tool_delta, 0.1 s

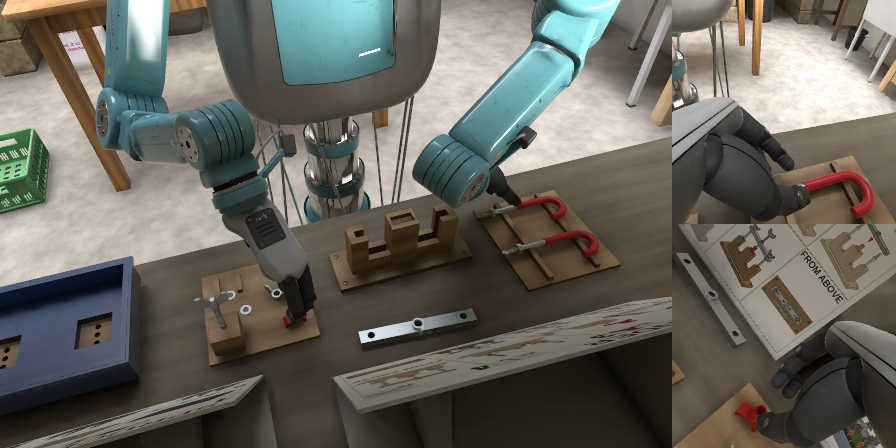R -87 497 350, 0 100 0, 51 0 -86, 27, tips 15 26 125, 21 68 126, 4 68 125. L 238 511 539, 72 69 4, 25 -21 -95, 10, tips 15 -29 125, 15 -64 125, 6 -44 75. Base. Camera 565, -4 72 69, 100 6 0

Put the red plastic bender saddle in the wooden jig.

R500500505500500500499t500500500i500500500m500500500 L496499504500500500499t500500500i499500500m500500500 B500500500
